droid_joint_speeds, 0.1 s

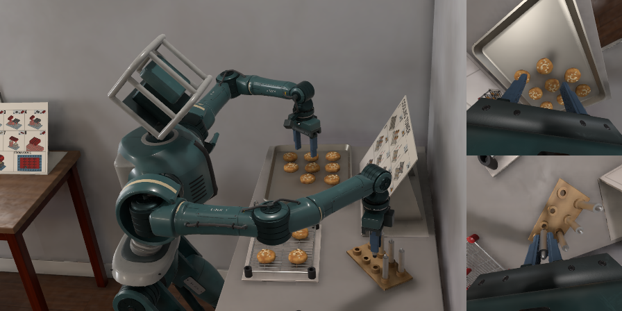R joints 91 11 -91 52 -89 90 -123, 598 -89 98, 0 0 -100, 28 96 0, 14. L joints 105 79 -99 112 -85 94 -102, 389 385 128, 0 0 -100, -71 71 0, 67. Torso joints 362. Base. Camera 539 -1399 1127, -19 85 -49, 98 16 -11

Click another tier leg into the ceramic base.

[0.15, 0.47, 0.08, 1.03, 0.09, 0.16, 0.57, 1.00, 0.00, 0.00, 0.00, 0.00, 0.00, 0.00, 0.01, 0.39, 0.000, 0.000, 0.000, 0.00]
